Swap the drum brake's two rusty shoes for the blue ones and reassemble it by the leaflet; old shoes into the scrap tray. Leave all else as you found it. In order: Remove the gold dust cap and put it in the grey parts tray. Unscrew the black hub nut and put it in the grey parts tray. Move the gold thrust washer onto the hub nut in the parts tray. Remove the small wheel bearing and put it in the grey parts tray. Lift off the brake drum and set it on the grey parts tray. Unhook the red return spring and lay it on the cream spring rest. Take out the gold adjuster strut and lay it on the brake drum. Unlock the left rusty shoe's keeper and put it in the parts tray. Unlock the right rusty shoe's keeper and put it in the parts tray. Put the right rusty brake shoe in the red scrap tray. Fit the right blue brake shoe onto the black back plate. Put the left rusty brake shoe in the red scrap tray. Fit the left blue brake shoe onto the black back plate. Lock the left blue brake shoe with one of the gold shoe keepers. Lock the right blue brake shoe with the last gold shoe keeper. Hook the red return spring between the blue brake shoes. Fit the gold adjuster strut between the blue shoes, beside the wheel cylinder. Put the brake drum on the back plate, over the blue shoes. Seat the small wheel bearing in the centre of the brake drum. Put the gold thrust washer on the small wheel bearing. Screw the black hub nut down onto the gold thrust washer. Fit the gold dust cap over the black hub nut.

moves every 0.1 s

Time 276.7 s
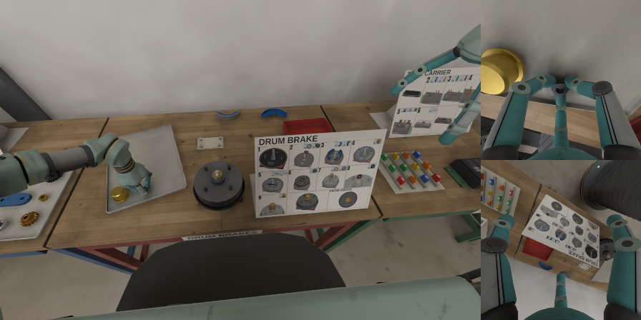C552 R591554325500600500400500492142t500418647i571541647m429541647e625500262 L404664344500600500543500590018t500515646i514491646m483491646e376571289 E495552

L500502499
L500503499
L500499499
hold
hold
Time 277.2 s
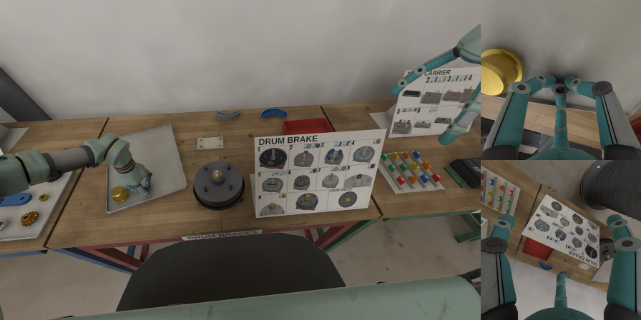C552 R591554325500600500400500492142t500418647i571541647m429541647e625500262 L404664344500600500543500590018t500515646i514491646m483491646e376571289 E495552

hold
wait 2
Lt500489494i484509491m517508491
Lt500496498i494503497m507503497
Lt500501500i500499500m499500500
Lt500502500i501499500m498499500
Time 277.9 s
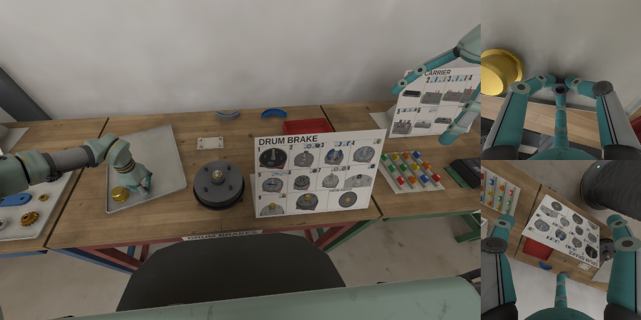C552 R591554325500600500400500492142t500418647i571541647m429541647e625500262 L404664344500600500543500590020t500516646i515491646m483490646e376571289 E495552

Lt500503500i502498500m498499500
Lt500504500i503498500m497498500
Lt500510500i509495500m492495500
Li511494500m490494500
Li510495500m491494500
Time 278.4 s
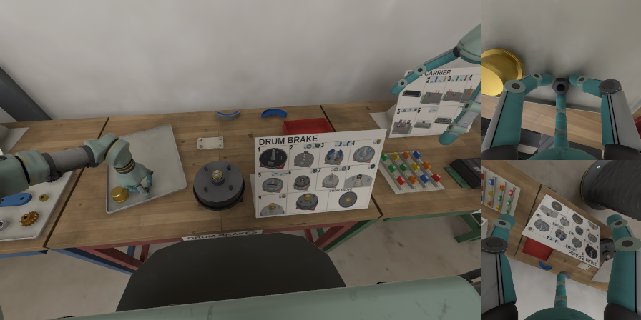C552 R591554325500600500400500492142t500418647i571541647m429541647e625500262 L404664344500600500543500590037t500526646i522487646m476486646e376571289 E495552

Lt500503500i508496500m493495500
hold
Lt500501501m498498501
Li500500501m500500501
Li499501501
Li497502500m503502500
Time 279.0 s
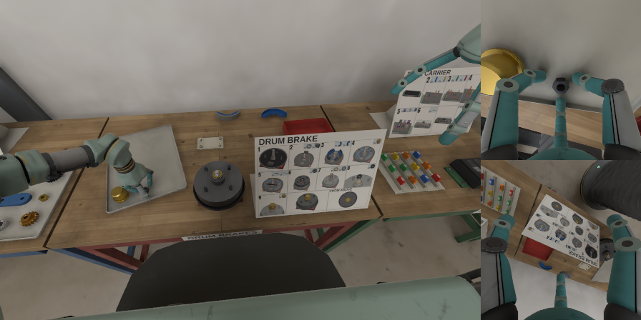C552 R591554325500600500400500492142t500418647i571541647m429541647e625500262 L404664344500600500543500590049t500529647i530483647m470482647e376571289 E495552

Li496502500m504503500
L500498499t500506500i501499500m499500500
L500490499i503498500
L500479499t500506500
L504464499t500502500
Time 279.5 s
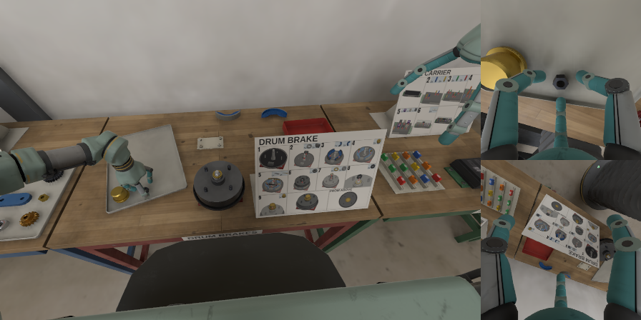C552 R591554325500600500400500492142t500418647i571541647m429541647e625500262 L404660344500600500543500590054t500535647i530482647m470483647e375569288 E495552

L509454498
L519450498
L528453498
L537460498499501500500
L543467497
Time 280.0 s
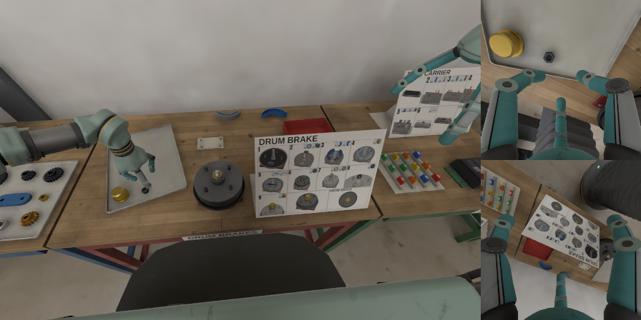C552 R591554325500600500400500492142t500418647i571541647m429541647e625500262 L415641344500600500543500590055t500536647i531482647m470483647e374559290 E495552

L546471497
L547472497
L547472497
L547472497
L548475497
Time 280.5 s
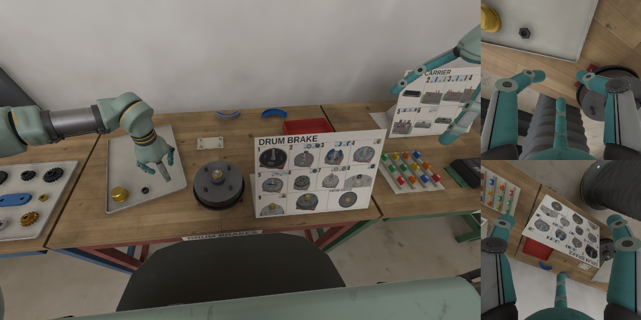C552 R591554324500600500400500492142t500418647i571541647m429541647e625500262 L436629343500600500543500590055t500536647i531482647m470483647e382554298 E495552

L551479497
L554485498
L555490498
L555495499
L554499498
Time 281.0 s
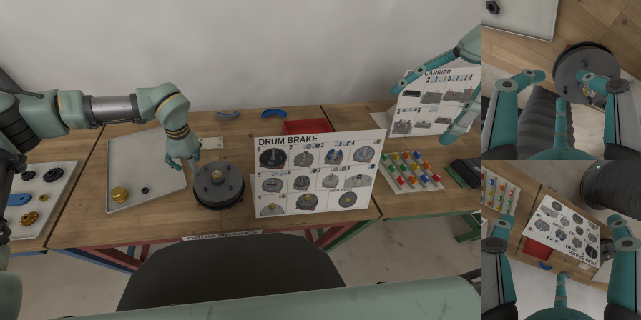C552 R591554324500600500400500492142t500418647i571541647m429541647e625500262 L457624342500600500543501590055t500536647i531482647m470483647e396552309 E495552

L553504498
L550508499
L537513499
L523516499
L509513499
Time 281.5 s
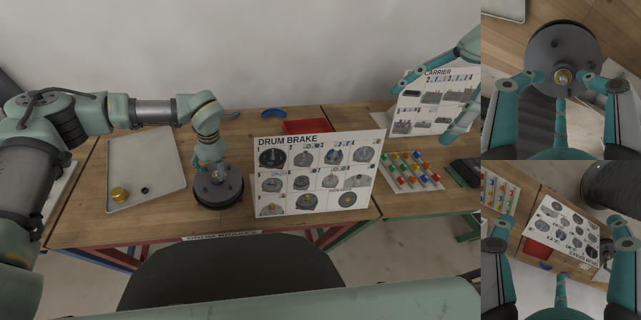C552 R591555324500600500400500492142t500418647i571541647m429541647e624500262 L477629342499600499543501590055t500536647i531482647m470483647e412556317 E495552

hold
L499501499
hold
hold
hold
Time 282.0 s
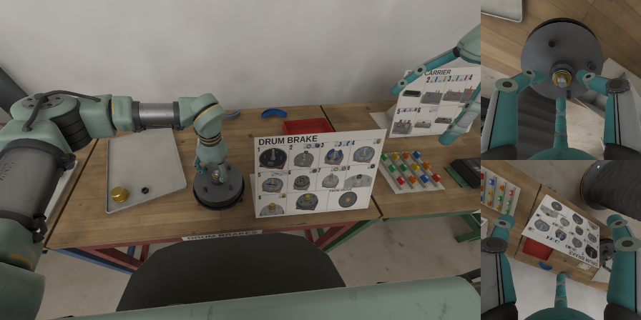C552 R591554324500600500400500492142t500418647i571541647m429541647e625500262 L478630342500600500543500590055t500536647i531482647m470483647e413557317 E495552

hold
hold
L499499499
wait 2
L499502499t500498499i498501499m502501499
L500504498t500492498i491505498m509505498
L500507498t500497499i497502499m503502499
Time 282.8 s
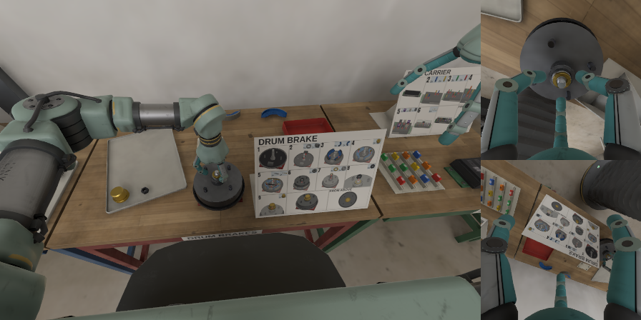C552 R591554324500600500400500492142t500418647i571541647m429541647e625500262 L478631342500600500543501590049t500533646i528484646m472484646e413558317 E495552

L500507498t500492498i491506497m510505497
L500508499501499499500t500502501i502499501m498498501
L500507499
L500508499
L499507499
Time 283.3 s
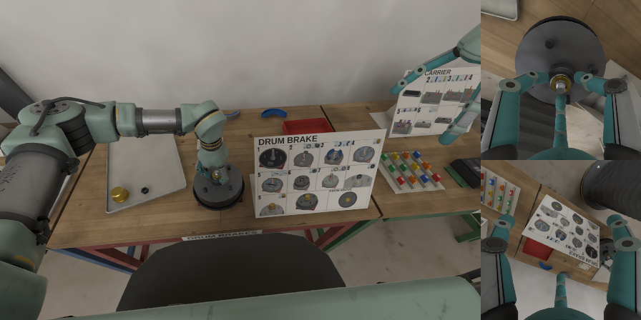C552 R591554324500600500400500492142t500418647i571541647m429541647e625500262 L478635342501600500543499590046t500532646i527485646m474484646e414561317 E495552

L499505499
hold
hold
hold
Lt500495500i496502500m504503500
hold
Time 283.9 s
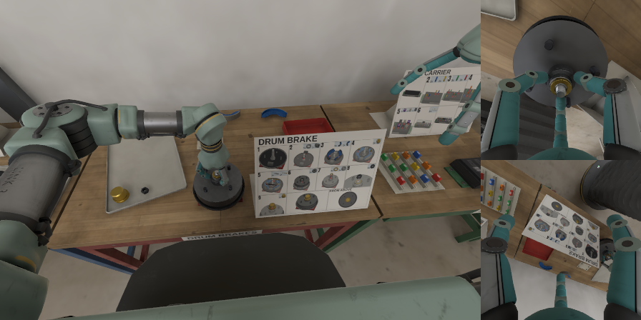C552 R591554324500600500400500492142t500418647i571541647m429541647e625500262 L478637342501600500543500590044t500530647i526485646m474485646e414562317 E495552

Lt500495500i501500500
Lt500501500m504502500
Lt500496498i494503498m504503498
Lt500494498i491505498m506504498
hold
Lt500496499i493504498m505503498
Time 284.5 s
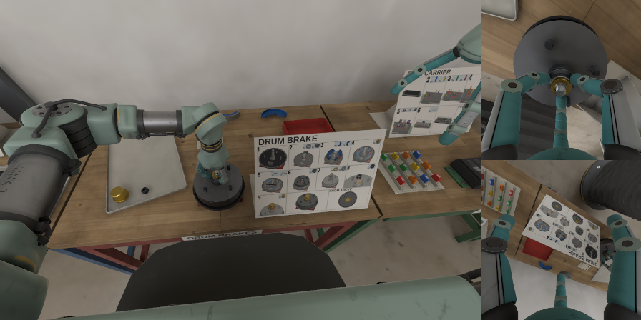C552 R591554324500600500400500492142t500418647i571541647m429541647e625500262 L478636342501600500543499590035t500525645i524486646m478488646e414562317 E495552

Lt500496499i493504498m506503498
Lt500495499i492505497m508503497
Lt500495498i490506496m509504496
Lt500494498i489506496m510505496
Lt500493497i488507495m511506495
L499500499t500492497i487508495m512506495
L499499499t500491497i486508494m513507494
Lt500490496i485509493m514507493
Li484509493m515508493
Lt500489495i483510492m516509492
Lt500488495i482511491m517509491
Lt500487495i481511491m518510491
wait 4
L499498499t500485493i478513488m521512488
L498497499t500484493i477513488m522512488
L498496499
hold
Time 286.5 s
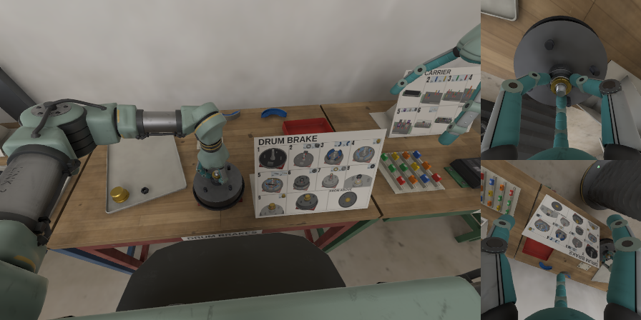C552 R591555324500600500400500492142t500418647i571541647m429541647e625500262 L478636342501600500543500590035t500524645i523486646m478488646e413561316 E495552

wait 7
L499499498
hold
hold
hold
L499499499
hold
hold
hold
Li478513488
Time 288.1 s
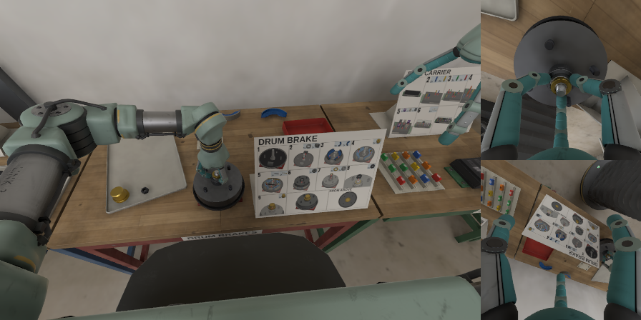C552 R591554324500600500400500492142t500418647i571541647m429541647e625500262 L478636342501600500543500590035t500524645i523486646m478488646e413561317 E495552

Lt500491496i485509493m515507493
Lt500501499i497502498m502500498
Lt500508501i505498501m494495501
Lt500509502i506497501m493494501
Lt500509501i507496501m493495501
Lt500503500i504498500
Li501499500m499500500
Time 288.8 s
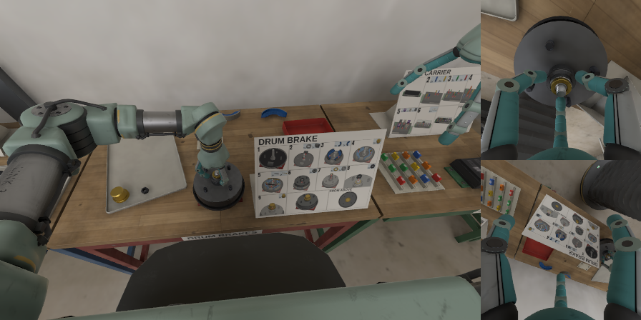C552 R591554324500600500400500492142t500418647i571541647m429541647e625500262 L478636342501600500543500590051t500534647i529484647m472483646e414561317 E495552

Lt500499500i499500500
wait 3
L498496499t500496500i496503500m504502500
L498494499
L498493499t500495500i496503500m504502500
Lt500496500i496502500m504502500
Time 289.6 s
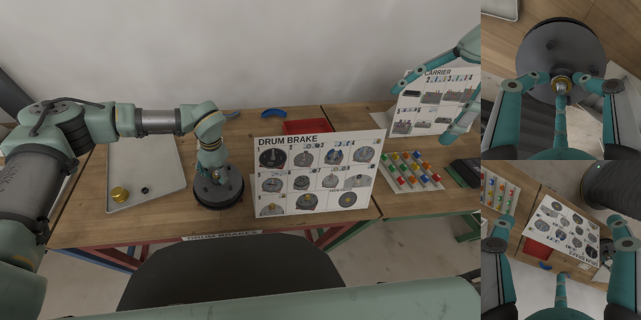C552 R591554324500600500400500492142t500418647i571541647m429541647e625500262 L478635342501600500543499590041t500528646i525486647m475486646e413561317 E495552

Lt500496500i496502500m504502500
L499498499t500496500i496502500m504502500
Lt500496500i496502500m504502500
Lt500496500i496502500m504502500
Lt500496500i496502500m504503500
Lt500499500i498501500m501501500
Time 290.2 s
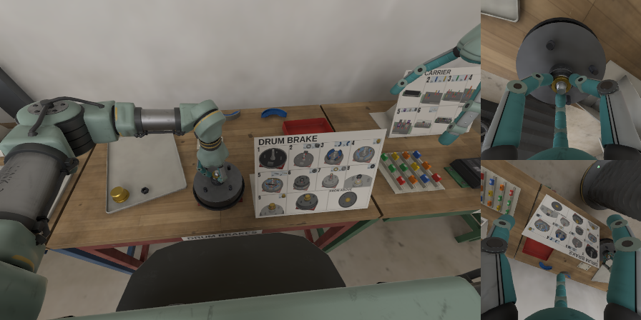C552 R591554324500600500400500492142t500418647i571541647m429541647e625500262 L478635342501600500543499590030t500523647i520489647m480488647e413560317 E495552

Lt500494497i491505496m508505496
L499499498t500487494i484509491m516509491
Lt500484493i480512488m520512489
Lt500485493m519511490
hold
Lm518510490
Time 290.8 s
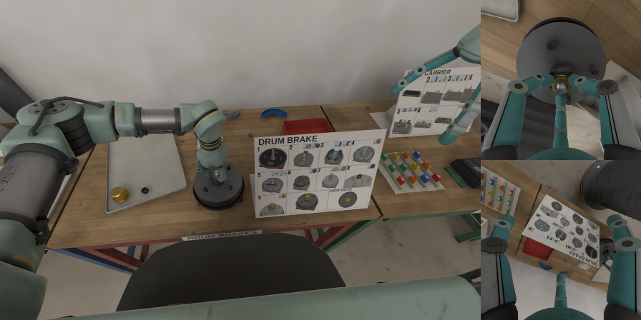C552 R591554324500600500400500492142t500418647i571541647m429541647e625500262 L478635342501600500543499590026t500522646i518490646m482490646e413560317 E495552

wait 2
L499497498
L499494498
L499492498
L499491498
L499491499
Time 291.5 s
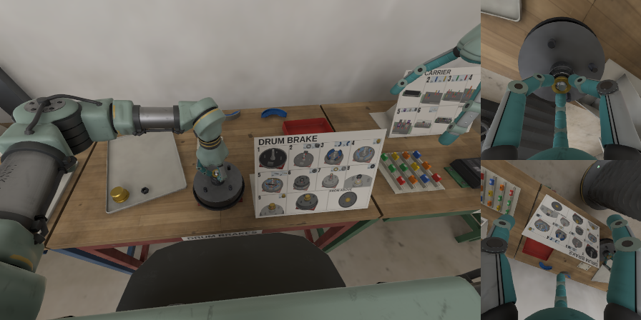C552 R591554324500600500400500492142t500418647i571541647m429541647e625500262 L478632342501600500543500590026t500522646i518490646m482489646e413559317 E495552

L500491499
L499492499
L499492499
L498493499
L499494498
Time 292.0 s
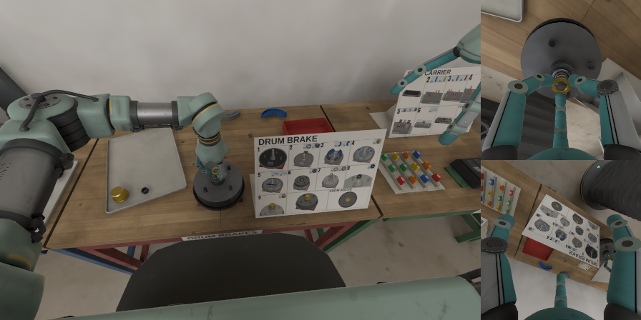C552 R591554324500600500400500492142t500418647i571541647m429541647e625500262 L478629342501600500543499590026t500522646i518490646m482489646e413557317 E495552

hold
L499498498
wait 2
L493492500
L486486501
L473484501
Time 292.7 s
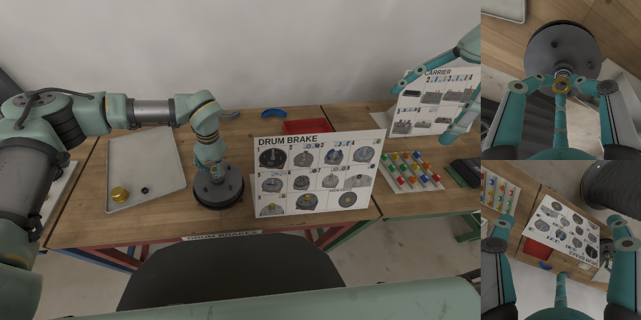C552 R591555324500600500400500492142t500418647i571541647m429541647e625500262 L476627342501600500543499590026t500522646i518490646m482489646e411555316 E495552

L461488499
L451495499
L448501499
L448505500
L449506500t500485493i482511490m517511491
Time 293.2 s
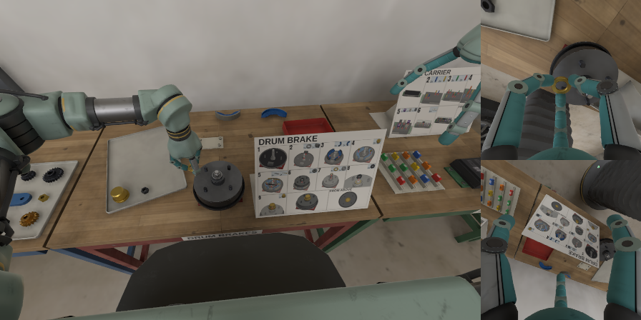C552 R591554324500600500400500492142t500418647i571541647m429541647e625500262 L456626343501600500543499590026t500522646i518490646m482489646e395553309 E495552

L449507499500500501500
L449508498
L450510498
L450512499
L452515499
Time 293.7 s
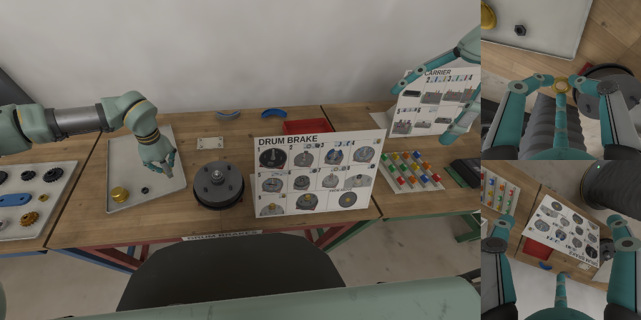C552 R591554324500600500400500492142t500418647i571541647m429541647e625500262 L434630343500600500543500590026t500522646i518490646m482490646e382554299 E495552

L453518499
L454520500
L455521500
L457524501
L460528500
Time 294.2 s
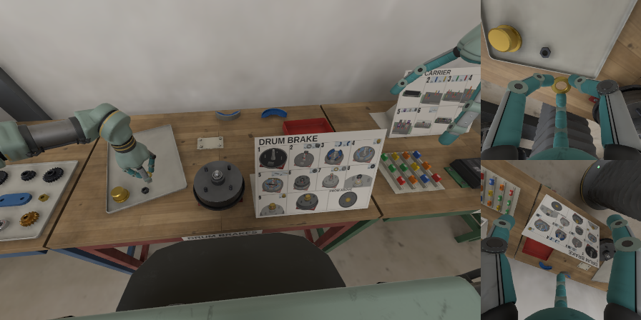C552 R591554325500600500400500492142t500418647i571541647m429541647e625500262 L414639344500600500543500590026t500522646i518490646m482490646e374558290 E495552

L466535500
L474539499
L485535499500500501500
L494527498
L499515498i483512490m518509490
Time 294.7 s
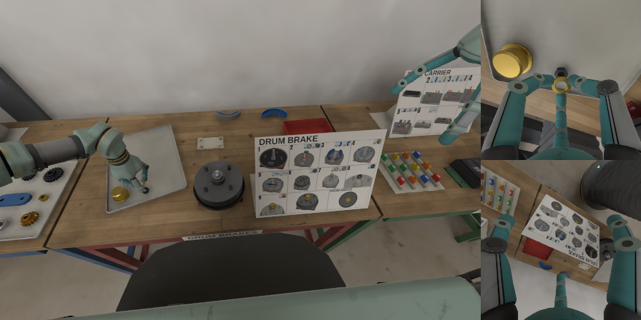C552 R591554325500600500400500492142t500418647i571541647m429541647e625500262 L404655344500600500543500590026t500522646i518490646m482490646e374566288 E495552

hold
L500500499
hold
hold
L500502499
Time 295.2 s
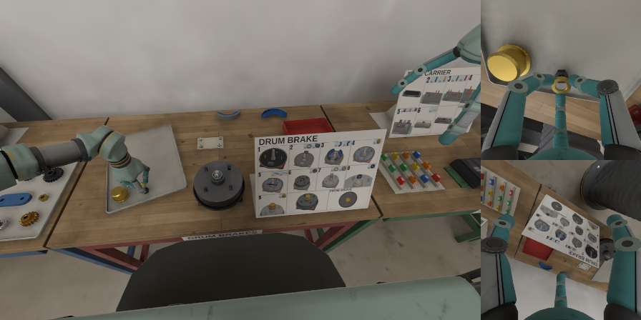C552 R591554325500600500400500492142t500418647i571541647m429541647e625500262 L404657344499600500543500590026t500522646i518491646m483489645e374567288 E495552

L500505499500500499500t500484493m516511491
L500507499
L500507499
L500507500
L500507499
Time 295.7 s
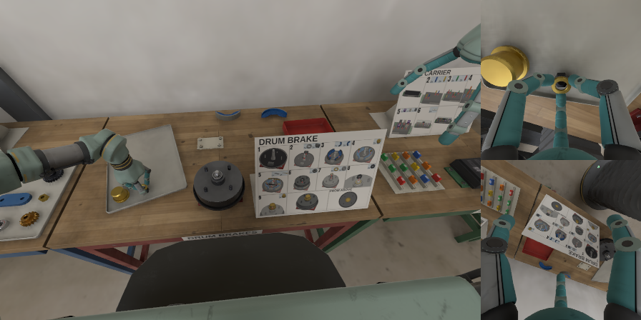C552 R591554325500600500400500492142t500418647i571541647m429541647e625500262 L404660344500600500543500590026t500522646i518491646m482490645e374569288 E495552

L500504499
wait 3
L500499499
L500500499
L500501499
L500502499
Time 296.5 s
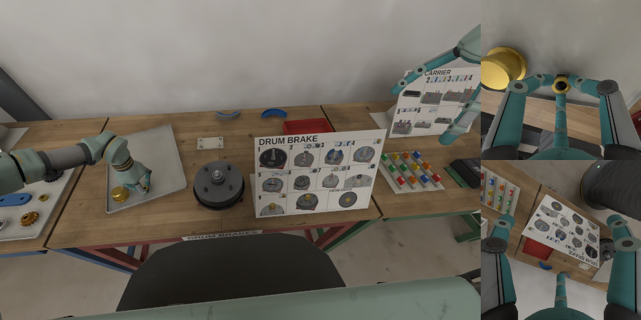C552 R591554325500600500400500492142t500418647i571541647m429541647e625500262 L404662344500600500543500590026t500522646i518491646m482490645e375570288 E495552

L499502500
hold
L500501499
L501501498
L501502498
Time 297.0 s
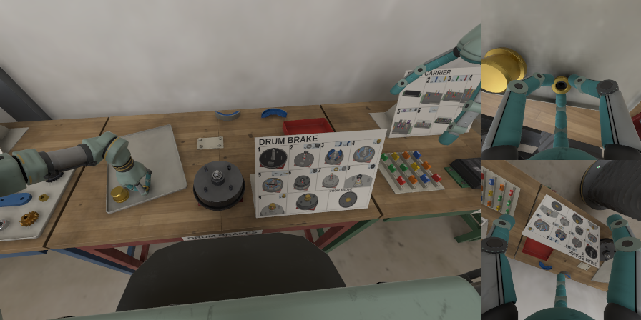C552 R591554325500600500400500492142t500418647i571541647m429541647e625500262 L404663344500600500543500590026t500522646i518491646m482490645e375570288 E495552

L501502499
L500499499
hold
Lt500484492i482510490
hold
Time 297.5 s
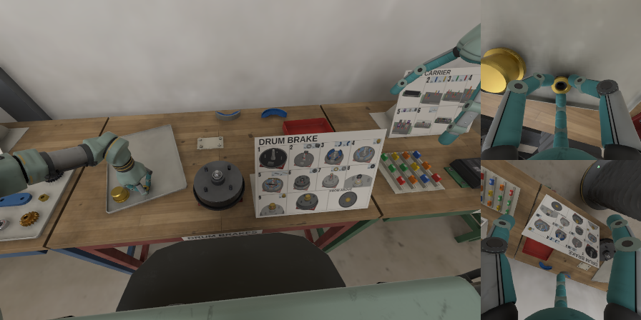C552 R591554325500600500400500492142t500418647i571541647m429541647e625500262 L404663344500600500543500590026t500521646i518490646m482490645e375570289 E495552

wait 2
Lt500487494i484510492m515508493
Lt500494498i493504497m506504497
Lt500501500i501500500m499500500
Lt500502500i502499500m499499500
Lt500503500i502499500m498499500
Lt500503500i503498500m497498500
Lt500507500i506496500m494497500
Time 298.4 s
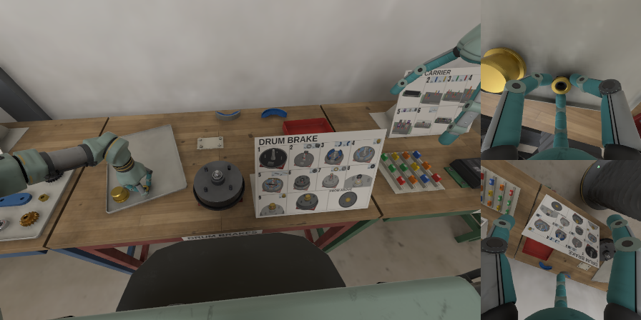C552 R591554325500600500400500492142t500418647i571541647m429541647e625500262 L404663344500600500543500590033t500525646i521488646m479488646e375570289 E495552

Lt500505500m494497500
Lt500504500
Li502499500
hold
hold
L500488498t500502500i502499500m498498500
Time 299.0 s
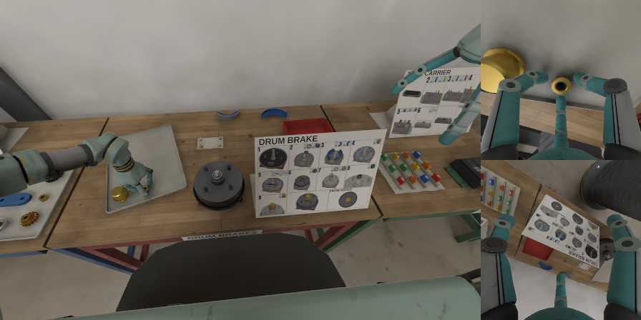C552 R591554325500600500400500492142t500418647i571541647m429541647e625500262 L404663344500600500543500590045t500531646i526485646m473485646e375571289 E495552

L502476498
L506462497
L512455496
L522454497
L531457498
